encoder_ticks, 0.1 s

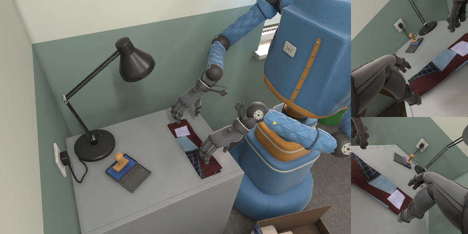R joints 43 25 -58 99 7 -71 56, 571 -101 79, 14 0 -99, 99 7 14, 83, tips 17 -3 123, 28 96 125, 6 96 124, -17 97 121. L joints 30 18 -40 101 1 -72 40, 563 117 80, 15 0 -99, -99 6 -15, 83, tips 17 3 124, 28 -96 124, 6 -96 125, -17 -96 121. Torso joints 335. Camera 939 585 824, -30 -65 -69, -91 41 1
2541,2329,1389,3169,2132,1240,2681,83,17,-3,123,28,96,125,6,96,124,-17,97,121,2393,2252,1594,3202,2059,1225,2505,83,17,3,124,28,-96,124,6,-96,125,-17,-96,121,335

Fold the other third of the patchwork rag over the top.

2504,2343,1391,3248,2028,1205,2745,82,17,-3,123,28,96,125,6,97,124,-18,97,121,2347,2273,1603,3284,1981,1222,2551,82,17,3,124,28,-95,124,6,-97,125,-17,-96,121,335
